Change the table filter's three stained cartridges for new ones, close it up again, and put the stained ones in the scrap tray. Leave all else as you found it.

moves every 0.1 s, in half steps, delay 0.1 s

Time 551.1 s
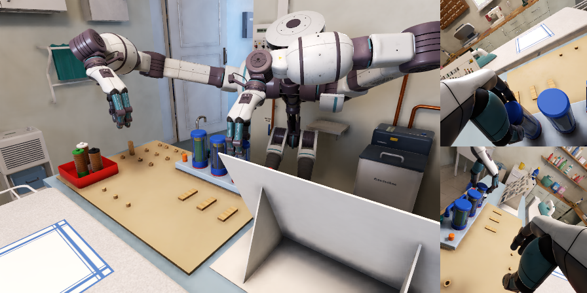C523 R419564462500600500563500422055t521521653i530596655m506595655e421535586 L515582443501600499549500587047t522477653i530409655m505410654e642516448

L502500496503560503500e551538493
L502500496504560502500
L500500496502562501500
L500500496502560501500
L500500496502556501500e510538491
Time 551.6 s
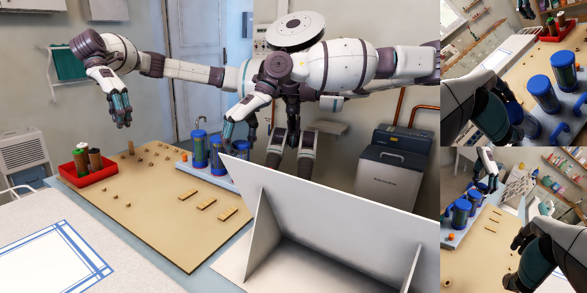C523 R419564462500600500563500422055t521521653i530596655m506595655e421535586 L515582443500600499589500546047t522477653i530409655m505410654e654526446

L500500496502550501500e506534492
L500500496502542501500e501532492
L500502496503534499500e492528492
L498502495503526499500e490522493
L498502495503518499500
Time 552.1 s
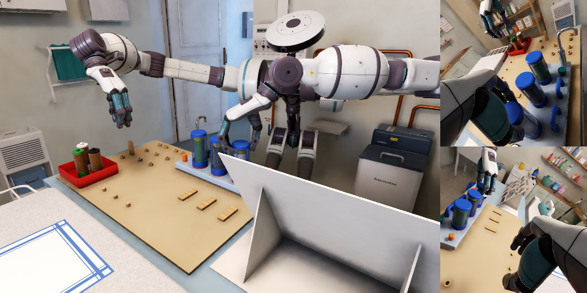C523 R419564462500600500563500422055t521521653i530596655m506595655e421535586 L515583443500600499600500504047t522477653i530409655m505411654e655535444

hold
Lt498471493
hold
hold
Lt499482497i500512498m501505499
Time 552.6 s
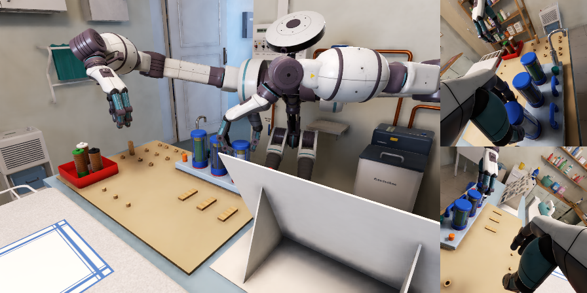C523 R419564462500600500563500422055t521521653i530596655m506595655e421535586 L515583443500600500600500495047t522477653i530409655m505411654e654537443

Lt500497500i500502500m500501500
Lt500501500i500499500m500499500
hold
Lt500500499i499499500m500499500
Li499499500m500499500
Lt499503500i500496500m500496500
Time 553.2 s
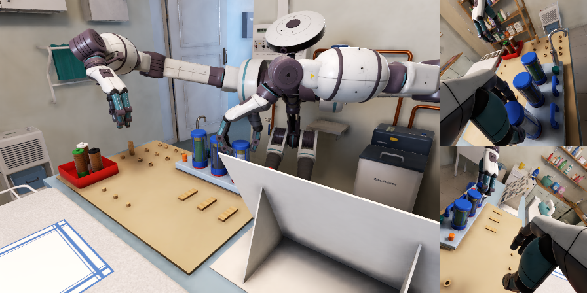C523 R419564462500600500563500422055t521521653i530596655m506595655e421535586 L515583443500600500600500495051t523480653i530407655m506409654e654537443

Lt499506500i500492500m500492500
Lt498506500m500492500
Lt499502500i500496500
Li500500499
Li500501500
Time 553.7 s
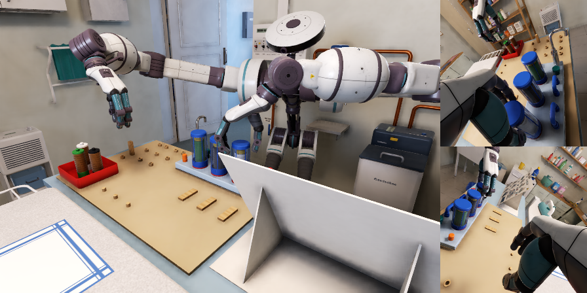C523 R419564462500600500563500422055t521521653i530596655m506595655e421535586 L515583442500600500600500496065t521485653i530399655m505400654e654537443

L500500500500494500500t500499500
L500500500500482500500
L500498500500468500500
L502500501500452500500e508456512
L501500503499440502500e503448514
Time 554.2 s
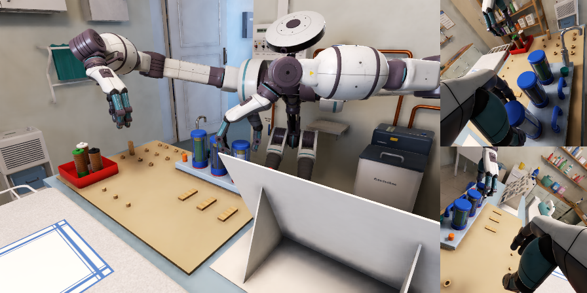C523 R419564462500600500563500422055t521521653i530596655m506595655e421535586 L515583442500600501599499514064t521484653i530400655m505400654e655534444

L499498502497432501500e490478504
L499500502498428499500e473516491
L498502499500422500500e456506492
L498500499500414500500
L498498504498410499500
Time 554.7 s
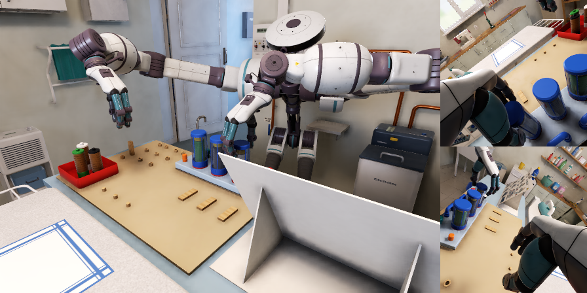C523 R419564462500600500563500422055t521521653i530596655m506595655e421535586 L515583442499600502568499574064t522484653i530400655m506400654e650530444

L498498504497408497500e410456508
L497500501497410497500e401456513
L498500499497410497500e398450520
L500502500500410496500e397460522
L499500502500410496500e400464525
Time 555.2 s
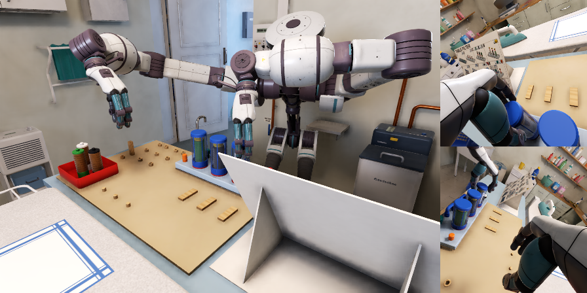C523 R419564462500600500563500422055t521521653i530596655m506595655e421535586 L515583442498600500488499599064t522484653i530400655m506400654e628519447

L499500502500408496500e404460531
L499498502500408496500e412464533
L499500502500410496500e419462537
L499502502502412496500e426460541
L499498502501430498500e444460539
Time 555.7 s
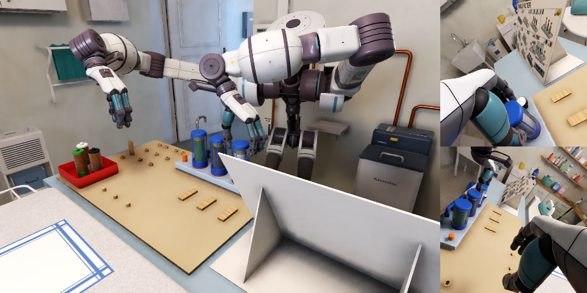C523 R419565462500600500563500422055t521521653i530596655m506595655e421535586 L515583443499600500417499556064t522484653i530400655m506400654e606510455

L500498500501454498500e464478524
L502498501501476498500e481494509
hold
hold
Lt500499500i500501500m500501500
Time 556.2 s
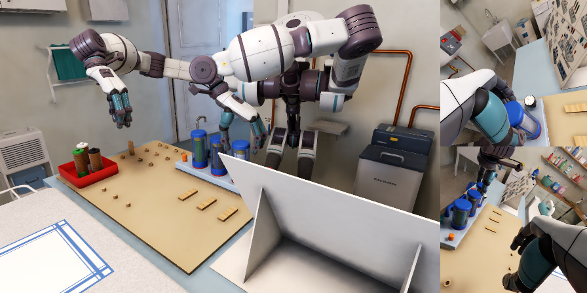C523 R419564462500600500563500422055t521521653i530596655m506595655e421535586 L515583443500600499404500528064t522484653i530400655m506400654e598504460

Lt500495500i500505500m500504500
Lm500505500
Lt500495500i500505500m500505500
Lt500496500i500506500m500505500
Lt500496500i500506500m500505500
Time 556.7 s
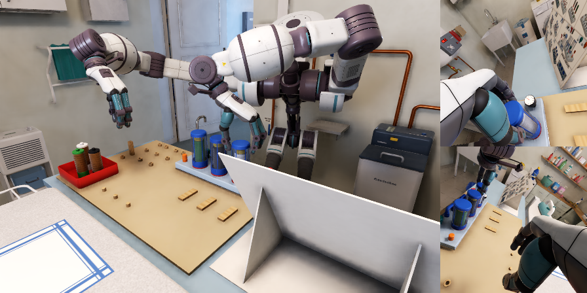C523 R419564462500600500563500422055t521521653i530596655m506595655e421535586 L515583443500600500404500529053t522479653i530406655m506406654e598504460

Lt500501500i500501500m500505500
L498500499500506500500m500505500
L498500499500514500500t500491499i500507498m500502499
L497500501500522500500t501480497i500515497m501505498
L498502499500530500500t502471494i500520496m501508497
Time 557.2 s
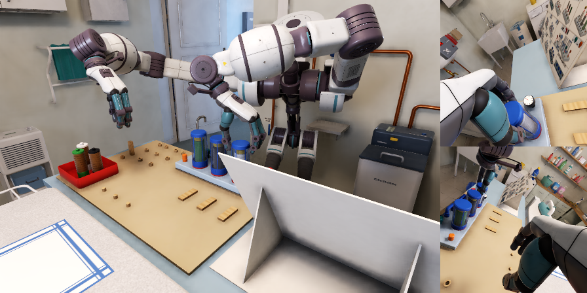C523 R419564462500600500563500422055t521521653i530596655m506595655e421535586 L515583443500600500406500535049t522478653i530408655m505410654e598504460

L498502499500540500500i499520496m501509497
L498500499500548500500t502472494i499521496m500510498
L498500499500554500500t503473494i499521495m500510497e538486497
L500500500499558502500e545484495
L500500500499562502500e551490491
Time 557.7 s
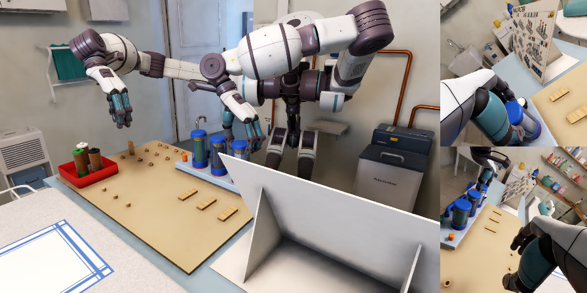C523 R419564462500600500563500422055t521521653i530596655m506595655e421535586 L515583443501600500430501571047t521477653i530409655m505410654e605502459

L500500500502562501500e556496491
L498500499502560501500
L498500499499560502500e564530471
L500500500499560502500e569544464
L501500498501560503500e572560463
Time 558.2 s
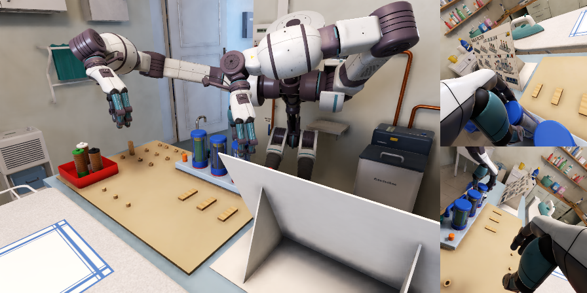C523 R419564462500600500563499422055t521521653i530596655m506595655e421535586 L515583443500600500481500598047t521477653i530409655m505410654e620503455

L500500500502560501500e570558469
L501500498500560500500e569542479
L500500500499560502500e566530487
L500500500501560503500e565530490
L501500498501562503500e561530493
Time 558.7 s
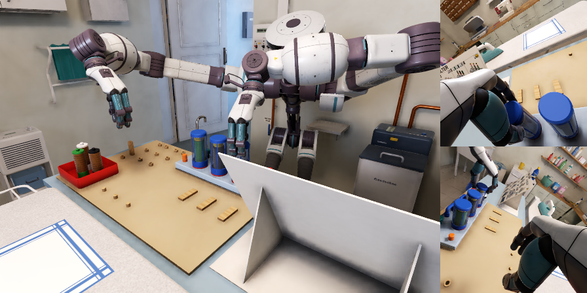C523 R419564462500600500563499422055t521521653i530596655m506595655e421535586 L515583443501600499538500592047t522477653i530409655m505411654e637515448

L501500498502560501500e557534494
L501500498502560501500e551536493
L501500498502560501500e544538493
L501500498501560503500e535538493
L500500500504560502500t501471493m501507498e527540492
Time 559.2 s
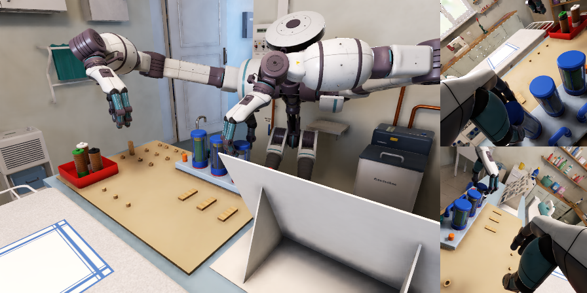C523 R419564462500600500563500422055t521521653i530596655m506595655e421535586 L515583443501600499583500556047t523478653i530409654m505411654e651524446

L500500500504558502500e518538493
L500500500502554501500
L501500498502546501500
L499500497502538501500
L499500497502530501500
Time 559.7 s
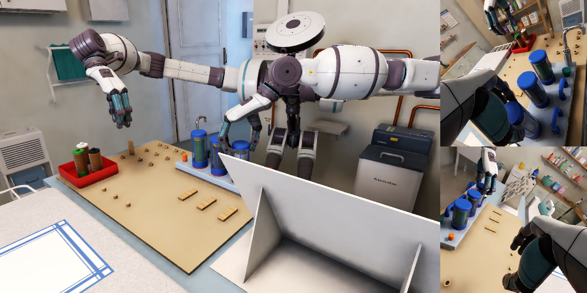C523 R419564462500600500563500422055t521521653i530596655m506595655e421535586 L515583443500600499600500509047t523477653i530409655m505411654e655534444

L499500497503522499500e493514495
Re501498498 L499500497503512499500e494504498
hold
Lt499471493
hold
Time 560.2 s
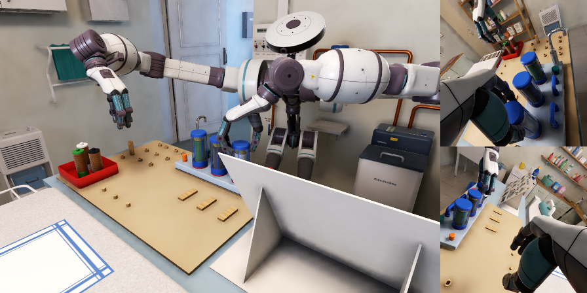C523 R419565462500600500563500422055t521521653i530596655m506595655e421536586 L515583443500600500600500495047t524477653i531409655m506411654e654538443

Lt499476495i499517497m501506499
Lt499490499i499507499m500503500
Lt500501500i500501500m500500499
Li500499500m500500499
Lm500499500
Lt499500500i500499500m500499500
Lt499501500i500498500m500497500
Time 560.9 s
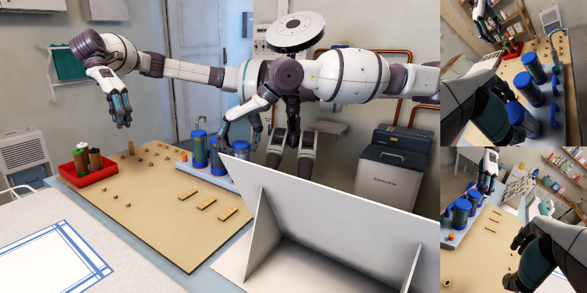C523 R419564462500600500563500422055t521521653i530596655m506595655e421535586 L515583442499600500600501495052t524480653i531407655m506410654e654538443

Lt499505500i500494500m500493500
Lt498507500i499493500m500492501
Lt498504500i499495500
Lt499500500i499499500m500497500
hold
Lt499499500m500499500
L500502500500488500500
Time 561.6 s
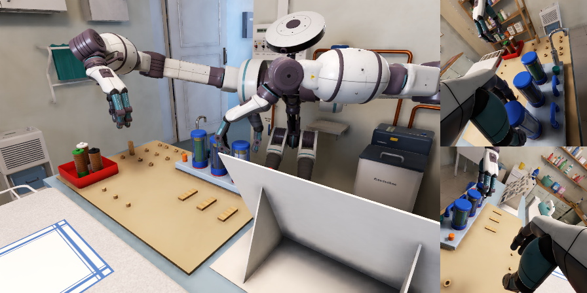C523 R419564462500600500563500422055t521521653i530596655m506595655e421535586 L515583442500600500600500496064t522484653i530400655m506401654e654538443

L500502500500474500500
L500500500500458500500
L499498502500444500500e503450512
L499498502498436499500e492458510
L498498504498432499500e479496498
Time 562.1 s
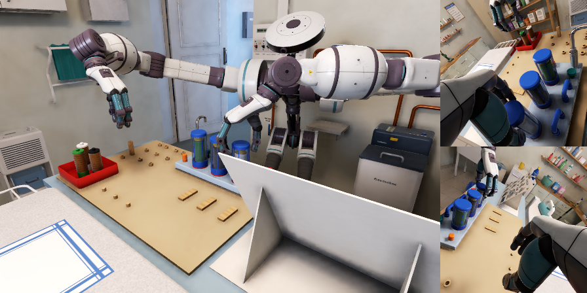C523 R419564462500600500563500422055t521521653i530596655m506595655e421535586 L515583442500600501597500526064t521484653i530400655m506400655e655531445

L499502502498426499500e465518490
L501500498498416499500e450492494
L500500500498410499500e434462502
L499496502498410499500e419454507
L498498504497410497500e407460509
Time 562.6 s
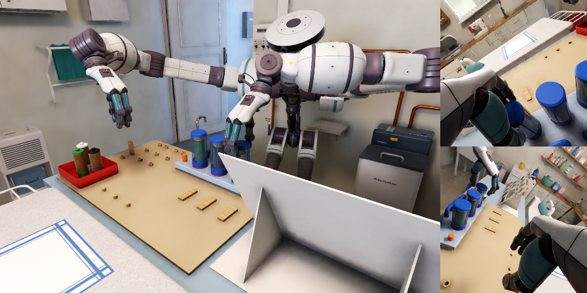C523 R419564461500600500563500422055t521521653i530596655m506595655e421535586 L515583442499600501554499584064t521484653i530400655m506400655e645528444

L497498501497410497500e400450516
L498502499499410497500e398456520
L498498499500408496500e399462523
L499500502500408496500e402450532
L499500502500410496500e408452537
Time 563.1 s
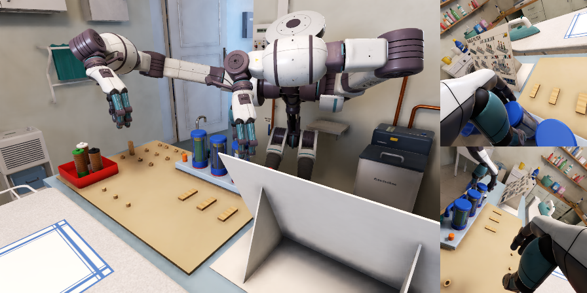C523 R419564462500600500563500422055t521521653i530596655m506595655e421535586 L515583443498600501471499596064t521484653i530400655m506400655e621518448

L499500502500410496500e415464536
L499500502500410496500e421464538
L500496500499418497500e433456541
L499496502501440498500e456476527
L499498502501466498500e476498510
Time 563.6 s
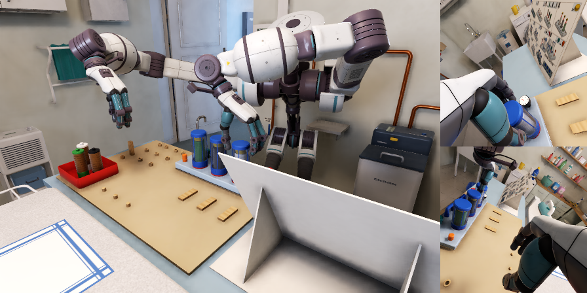C523 R419564462500600500563500422055t521521653i530596655m506595655e421535586 L515583443499600499410500543064t521484653i530400655m506400655e601506458

L500500500501486498500e488504502
Le497500501
hold
Lt500497500i500503500m500503500
Lt500495500i500505500m500505500
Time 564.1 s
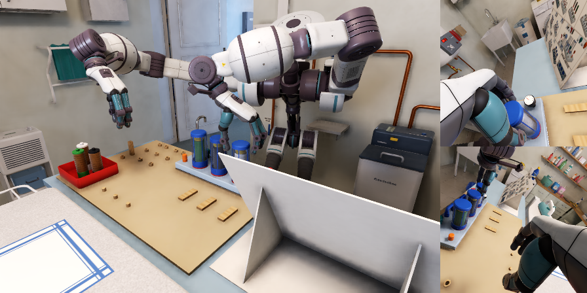C523 R419565462500600500563500422055t521521653i530596655m506595655e421535586 L515583443500600499404500528064t521484653i530400655m506400655e598506459

Lt500495500i500505500m500505500
Lt500496500i500506500m500505500
Lt500496500i500506500m500505500
Lt500496500i500501500m500505500
Lt500498500i500503500m500501500
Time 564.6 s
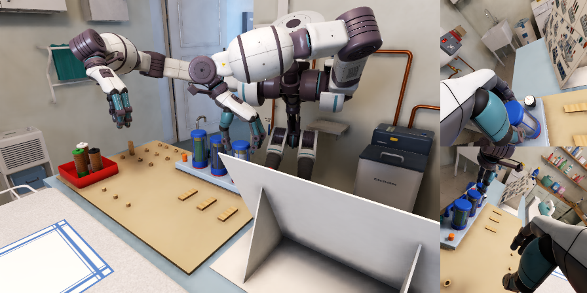C523 R419564462500600500563500422055t521521653i530596655m506595655e421535586 L515583443500600499404500529052t521479653i530406655m506407655e598506459

Lt501487498i500510498m500503499
Lt502477495i500517496m500507497
Lt502472493i500520495m501510497
L500500500500502500500t502473494
L500502500500510500500t502472494i499521496m501510498
L500502500500518500500
L500502500500526500500
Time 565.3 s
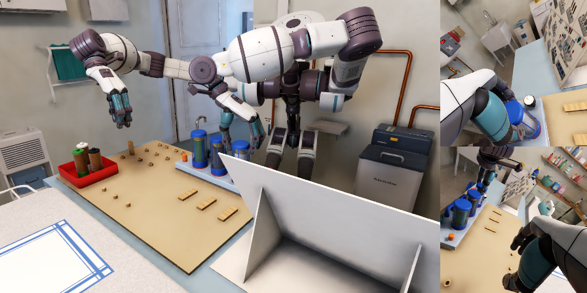C523 R419564462500600500563500422055t521521653i530596655m506595655e421535586 L515583443500600499405500532048t522476653i530408655m506409654e598506459

L500502500500534500500
L500502500500542500500
L500502500500550500500e531486498
L501502498502556501500e540486497
L500502500500558500500e546490493
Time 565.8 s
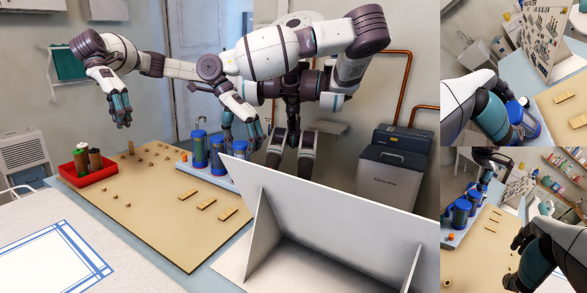C523 R419564462500600500563500422055t521521653i530596655m506595655e421535586 L515583443500600500422500562048t521476653i530408655m506409654e604504458

L500502500500560500500e550494491
L500502500499560502500e555496488
L501502498501558503500
L501502498502558501500e564534471
L501502498500560500500e567546470
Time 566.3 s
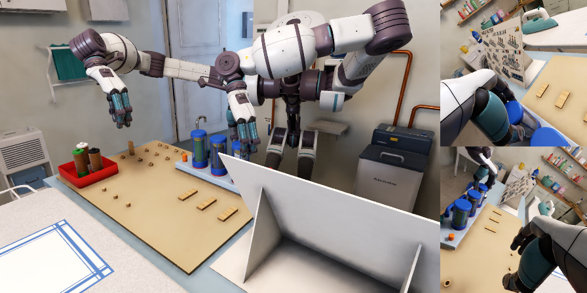C523 R419564462500600500563499422055t521521653i530596655m506595655e421535586 L515583443500600500467500594048t521477653i530408655m506410654e617502456

L501502498499560502500e568546472
L500502500501558503500e570558469
L501502498501558503500
L502502496501558503500
L500502496502560501500
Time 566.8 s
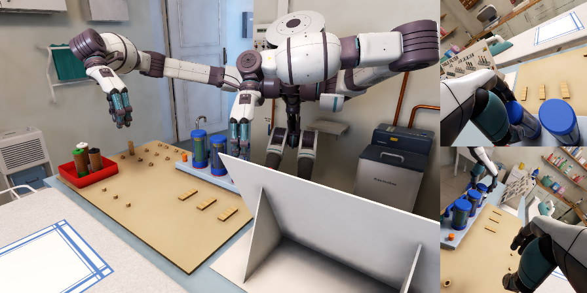C523 R419564462500600500563500422055t521521653i530596655m506595655e421535586 L515583443500600500523500597048t521477653i530409655m506410655e634515448

L499502497502560501500e560532493
L499502497501558503500e554528495
L499502497501554503500
L499502497502548501500
L498502499502542501500
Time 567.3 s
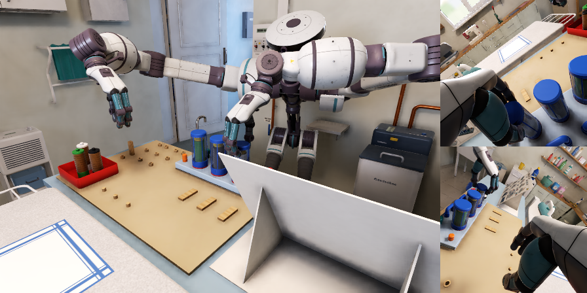C523 R419564462500600500563499422055t521521653i530596655m506595655e421534586 L515583443500600499570500571047t523477653i529409655m506411654e649523446

L497502501502534501500
L499502502501526503500t496470493i501520495m501506498
L499502502501518503500e511510500
L498502504502510501500t492471492
L497502503
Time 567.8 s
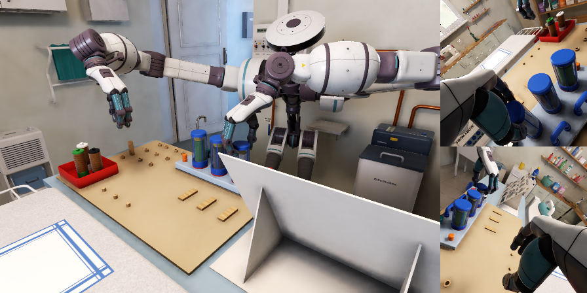C523 R419564462500600500563500422055t521521653i530596655m506595655e421535586 L516583442500600499587501550047t529477654i528408655m505412654e654528445

Lt490472493i502522495
hold
L497502503502508501500t489472493
L497502503500518500500
L498502504500526500500t488472493i501521495
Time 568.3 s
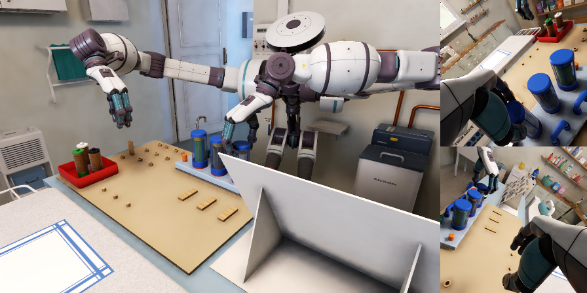C523 R419564462500600500563500422055t521521653i530596655m506595655e421535586 L516583442500600500588500548047t528477653i529408655m505412654e654528445

L499502502502530501500
L498502499502526501500
L499502497500516500500t487472493i500519496m502507498
hold
Lt485472493
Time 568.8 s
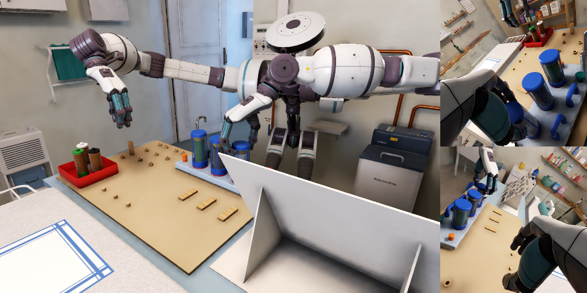C523 R419564462500600500563500422055t521521653i530596655m506595655e421535586 L515583443500600500595500532046t528476653i530409655m505411654e655532445

hold
L501502498500510500500t484472492e500500500
L501502498500520500500
L499502497502528501500
L499502497502530501500
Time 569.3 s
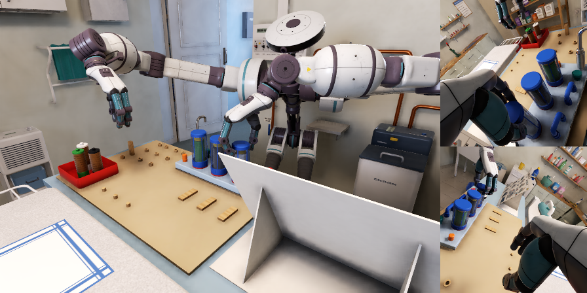C523 R419564462500600500563500422055t521521653i530596655m506595655e421535586 L515583443500600500597500526046t528476653i530409655m505411654e655532445

L499502497500528500500
hold
hold
L500502500501498498500
L499500502501488498500t494480496i501515497m501505499e498482504
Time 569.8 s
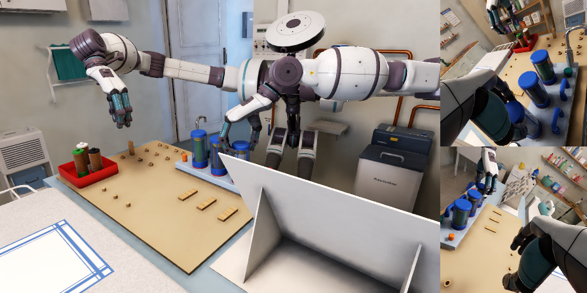C523 R419564462500600500563500422055t521521653i530596655m506595655e421535586 L515583442499600500599501516046t529476653i530408655m505412654e656536444

L497500501500492500500t495493499i500505499m500502499
Lt502500500i499500500m500501500
L500502500t502500500i499499500m500499500
Lt501500500i500499500
Li500499500m500499500
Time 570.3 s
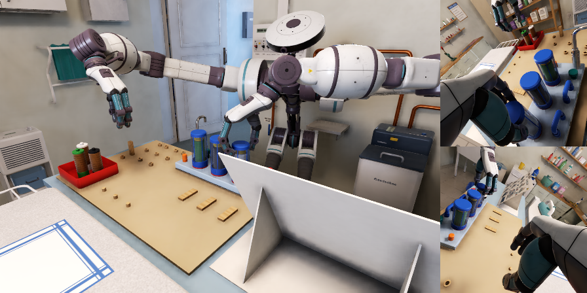C523 R419564462500600500563500422055t521521653i530596655m506595655e421535586 L515583442499600500598501522050t530479654i529407655m505411654e655533444

Lt500502500i500497500m500497500
Lt497506500i500493500m500491500
Lt494508500m501488500
Lt494504500m501493500
Lt495501500i500499500
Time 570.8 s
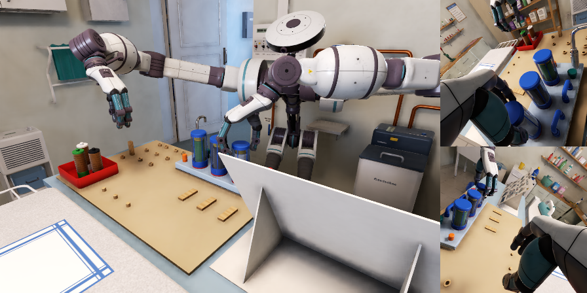C523 R419564462500600500563500422055t521521653i530596655m506595655e421535586 L515583443500600500598500521065t526485654i529400655m506400654e655533444

Lt497499500m500501500
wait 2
Rt500497500i500502500m500503500 L500494500
Rt500494500i500506500m500506500 L500486500
Rt500491500i500509500m500509500 L500476500
Rt500489500i499510500m500510500 L500468500
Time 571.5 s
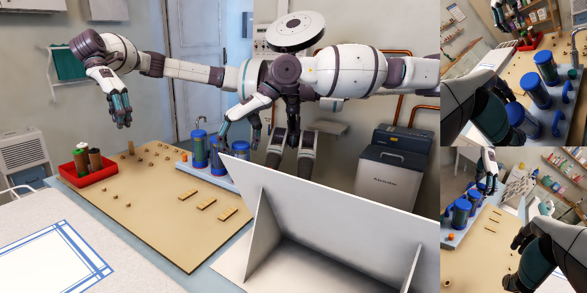C523 R419564462500600500563500422060t521518653i530598655m506598655e421535586 L515582443500600500598500521064t522484654i529400655m506400654e655533444

Rt500489500i499511500m500511500 L500460500
Rt500489500i500511500m500511500 L502458501t500502500i500498500m500498500
Rt500489500i500511500m500511500 L502458501t500505500i500495500m500494500e498478506
Rt500488500i500510500m500511500 L503460499t500509500i500491500m500491500e497474507
Rt500489500i500510500m500511500 L507462499t500511500i500490500m500489500
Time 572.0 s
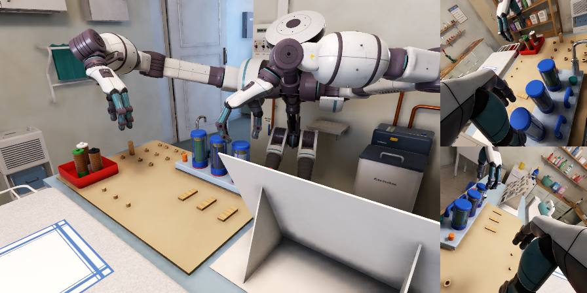C523 R419564462500600500563500422094t521501653i530616655m506615655e421535586 L516571443500600500598500521068t522486654i530398655m506398654e655529445

Rt501490499i500510499m500511500 L516470494t500511500i500489500m500489500
Rt501493499 L531476487t500511500i500489500m500489500
Ri500503499 L546484483501502498500t500511500i500489500m500490500
L562486483501504498500t500511499m500490500
L571486482500506500500t500510498i500493499m500489500e562510513
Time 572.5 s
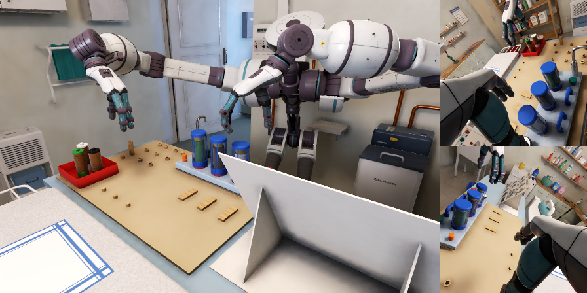C523 R419564462500600500563500422119t522487652i530628654m506630655e421535586 L522564440500600500598500521104t521504654i530379655m506380655e661527447

L573488476i500493499e565510516
L571488476500504500500m500496500e560512517
L571492476501504498500e556514517
L569488475501504498500e553512518
L568488477503504499500e551512519
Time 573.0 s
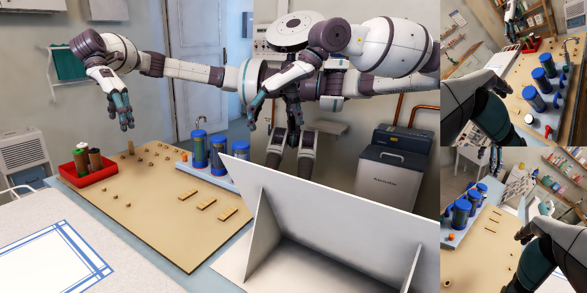C523 R419564462500600500563499422119t522486652i530629654m506630655e421535586 L542560434499600499599501516119t521514652i530371654m506370655e678530451

L568488477503504499500
L568490479501504498500
L564492482
L555492484500502500500
L543492486500504500500e526502515
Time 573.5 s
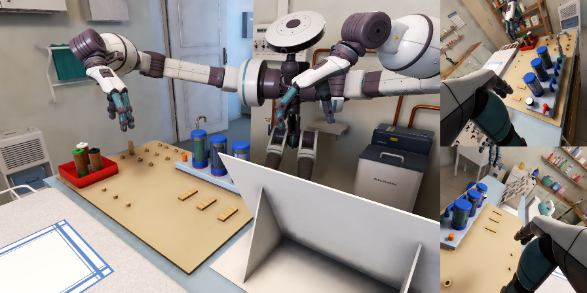C523 R419564462500600500563500422119t522486652i530629654m506630655e421535586 L560558428500600500599500513119t521514652i530371654m506370655e691535457

L529494488
L514494493
hold
L501500498
hold
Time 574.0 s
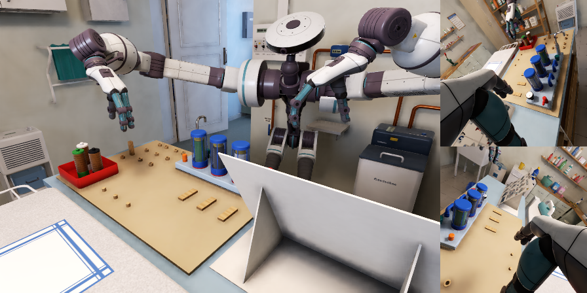C523 R419564462500600500563500422119t522486652i530629654m506630655e421535586 L567556426499600500599501511119t521514652i530371654m506370655e696536459

hold
hold
hold
hold
hold
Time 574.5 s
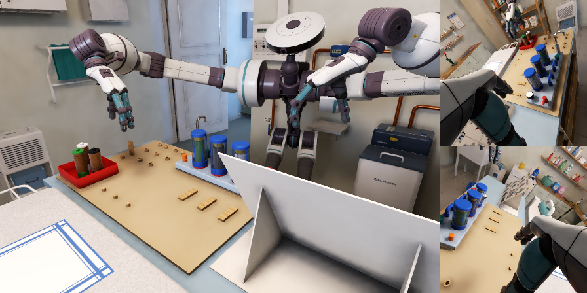C523 R419564462500600500563500422119t522486652i530629654m506630655e421535586 L567556426500600500599500511119t521514652i530371654m506370655e696536459

hold
